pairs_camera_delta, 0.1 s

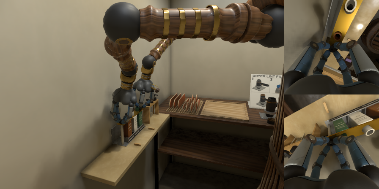R -12 67 1260, -19 92 36, -98 -18 -6, 22, tips 0 -24 178, 20 0 177, 0 18 178, -21 0 176. L -112 130 1039, -18 92 36, 76 -10 65, 24, tips 0 24 179, 20 -1 179, 0 -20 178, -23 0 179. Base. Camera 552, -4 -96 -27

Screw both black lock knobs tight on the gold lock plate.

R: position x=+0 y=+1 z=+1 rotation rx=-4.7 ry=+21.2 rz=+8.3 grip=-16 thumb thumb_x=+0 thumb_y=+10 thumb_z=-5 index index_x=-13 index_y=+0 index_z=-7 middle middle_x=+0 middle_y=-14 middle_z=-8 ring ring_x=+9 ring_y=+0 ring_z=-4 | L: position x=+0 y=+1 z=+1 rotation rx=-4.7 ry=+21.7 rz=+8.5 grip=-24 thumb thumb_x=+0 thumb_y=-15 thumb_z=-8 index index_x=-16 index_y=+1 index_z=-11 middle middle_x=+0 middle_y=+18 middle_z=-11 ring ring_x=+20 ring_y=+0 ring_z=-11 | base forward=+0 left=+0 turn_left=+0.0
